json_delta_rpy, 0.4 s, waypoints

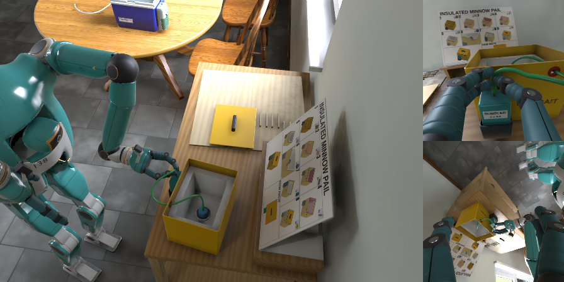R 404 -206 1223, 11 29 -95, -94 35 0, 126, tips 0 -75 146, 12 74 147, -12 74 147. L 537 131 984, 99 12 -7, 11 -98 -14, 0, tips 0 8 146, 12 -7 147, -12 -10 146. Base. Camera 927 -424 1942, -26 58 -77, 91 42 0

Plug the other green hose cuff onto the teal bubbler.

{"right": {"position": {"x": -0.8, "y": -0.1, "z": 0.2}}, "left": {"position": {"x": 0.4, "y": -0.2, "z": -3.8}, "rotation": {"roll": 0.0, "pitch": 0.3, "yaw": 0.0}, "thumb": {"thumb_x": 0.0, "thumb_y": -18.8, "thumb_z": -9.9}, "index": {"index_x": 0.0, "index_y": 15.2, "index_z": -6.7}, "middle": {"middle_x": 0.0, "middle_y": 12.6, "middle_z": -5.5}}, "base": {"forward": 0.6, "left": 0.3, "turn_left": 0.0}}
